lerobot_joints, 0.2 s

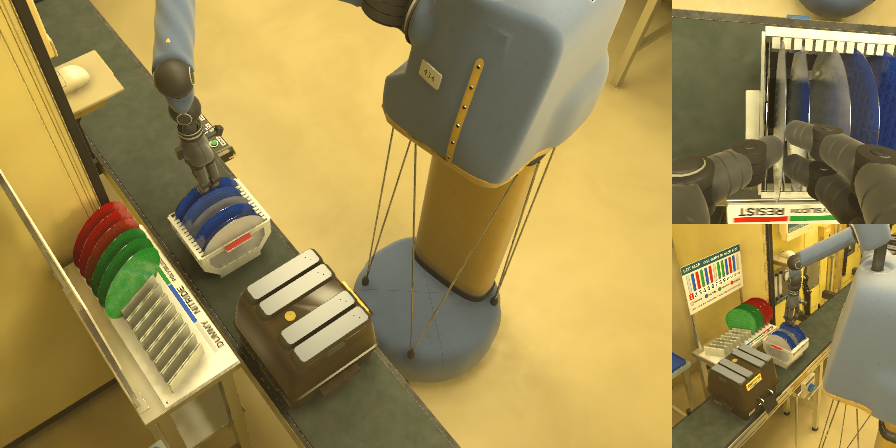R joints 107 73 -124 124 -68 -4 60, 553 -446 233, 2 8 -100, 19 98 8, 0, tips 0 -12 176, 15 10 178, -15 10 178. Torso joints 853. Base. Camera 1188 581 1811, -41 -36 -84, -68 73 2
{"j1.pos": 106.8, "j2.pos": 73.1, "j3.pos": -123.9, "j4.pos": 124.4, "j5.pos": -68.3, "j6.pos": -4.2, "j7.pos": 59.7, "grip.pos": 0, "thumb_x.pos": 0.0, "thumb_y.pos": -11.8, "thumb_z.pos": 176.1, "index_x.pos": 15.2, "index_y.pos": 9.7, "index_z.pos": 178.0, "middle_x.pos": -15.2, "middle_y.pos": 9.8, "middle_z.pos": 177.9, "t1.pos": 852.9, "forward.pos": 0.0, "left.pos": 0.0, "turn_left.pos": 0.0}

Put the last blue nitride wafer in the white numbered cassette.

{"j1.pos": 106.8, "j2.pos": 73.1, "j3.pos": -123.9, "j4.pos": 124.4, "j5.pos": -68.3, "j6.pos": -4.2, "j7.pos": 59.7, "grip.pos": 3, "thumb_x.pos": 0.0, "thumb_y.pos": -14.0, "thumb_z.pos": 175.9, "index_x.pos": 15.2, "index_y.pos": 11.8, "index_z.pos": 177.9, "middle_x.pos": -15.2, "middle_y.pos": 12.0, "middle_z.pos": 177.8, "t1.pos": 852.9, "forward.pos": 0.0, "left.pos": 0.0, "turn_left.pos": 0.0}
